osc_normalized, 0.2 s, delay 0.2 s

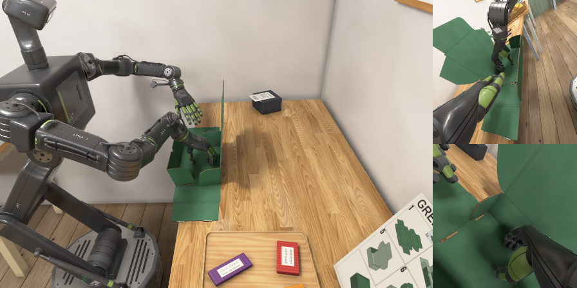R 512 53 817, 0 0 -100, 98 21 0, 47, tips 15 16 124, 21 78 125, 4 78 125, -13 79 121, -27 80 109. L 423 289 875, 5 -7 -100, -51 85 -9, 29, tips 55 -104 74, 27 -143 97, 5 -153 102, -17 -142 101, -40 -123 85. Base. Camera 631 -943 1543, -5 84 -55, 100 3 -5

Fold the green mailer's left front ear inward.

[0.000, 0.000, 0.000, 0.000, 0.000, 0.000, 0.02, 0.000, 0.000, 0.000, 0.000, 0.000, 0.000, 0.000, 0.000, 0.000, 0.000, 0.000, 0.000, 0.000, 0.000, 0.000, -0.195, 0.007, -0.015, -0.078, -0.042, -0.038, 0.38, 0.000, 0.000, 0.000, 0.000, 0.000, 0.000, 0.000, 0.000, 0.000, 0.000, 0.000, 0.000, 0.000, 0.000, 0.000, 0.000, 0.000, 0.000]
